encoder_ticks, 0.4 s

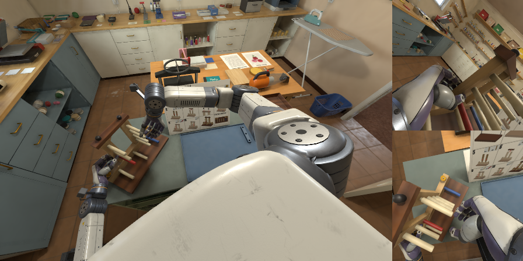R joints 56 38 -66 108 62 -82 134, 509 -57 1103, -5 75 -66, 37 -60 -71, 25, tips 15 27 124, 21 67 125, 3 67 126, -13 68 122, -27 69 110. L joints -1 17 -16 83 -49 17 149, 561 117 994, 40 -91 -11, -92 -40 -2, 16, tips 19 -33 124, 22 -64 127, 4 -64 126, -13 -63 122, -27 -59 108. Torso joints 909. Base. Camera 105 -43 1609, 45 -34 -82, -61 -79 0
2680,2477,1301,3277,2756,1112,3577,25,15,27,124,21,67,125,3,67,126,-13,68,122,-27,69,110,2041,2240,1868,2993,1488,2247,3740,16,19,-33,124,22,-64,127,4,-64,126,-13,-63,122,-27,-59,108,909,0,0,2048

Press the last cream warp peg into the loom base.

2686,2468,1302,3272,2759,1106,3578,25,15,28,124,21,67,125,4,67,126,-13,68,122,-27,70,110,2039,2222,1882,2970,1497,2272,3730,1,19,-61,112,20,-41,119,5,-54,122,-12,-57,120,-27,-59,108,908,0,0,2048
